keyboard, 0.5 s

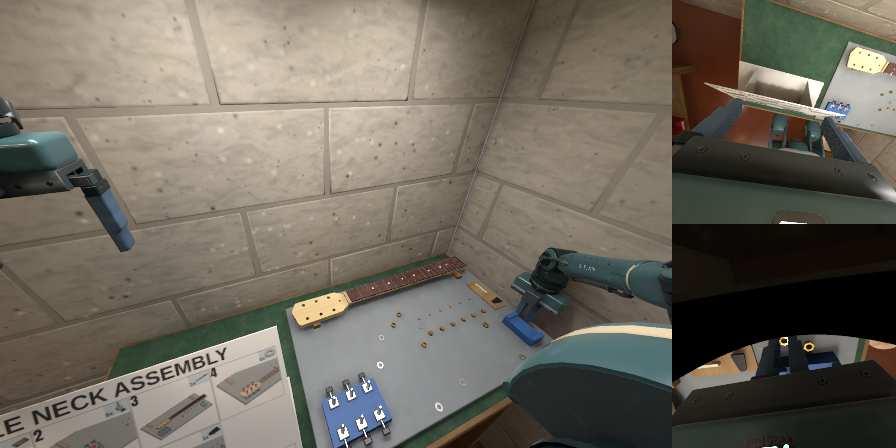R 557 581 420, 0 100 0, 45 0 -89, 13. L -314 160 198, 0 100 0, 93 0 37, 110. Base. Head -22 32. Camera 609, 0 53 85, 100 0 0

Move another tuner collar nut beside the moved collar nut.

R> a8 r26 s2 x4
